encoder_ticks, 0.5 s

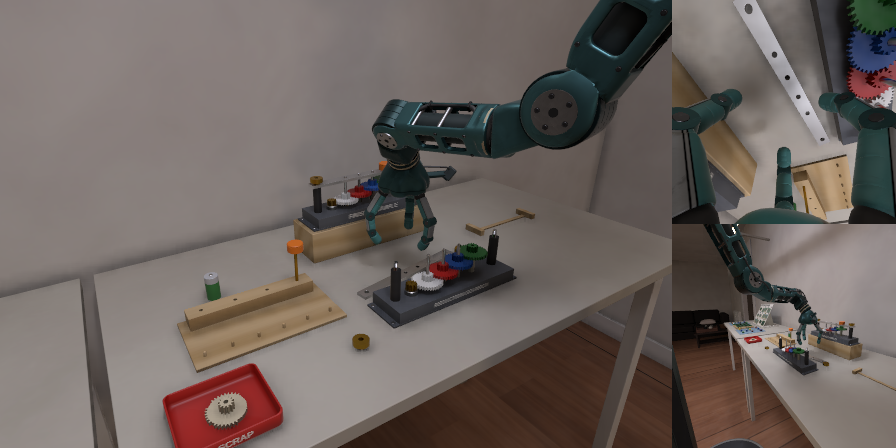R joints -19 20 67 -38 -72 -106, 514 84 880, 0 0 -100, -68 73 0, 90, tips 0 -59 152, 44 25 153, -44 25 152. Torso joints 836. Base. Camera -151 546 1257, 83 -39 -40, -44 -90 -3
1829,2276,2805,1615,1225,838,90,0,-59,152,44,25,153,-44,25,152,836,0,0,2048

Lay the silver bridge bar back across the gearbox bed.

1829,2300,2674,1588,1310,911,54,0,-40,151,23,14,148,-23,14,148,836,0,0,2048
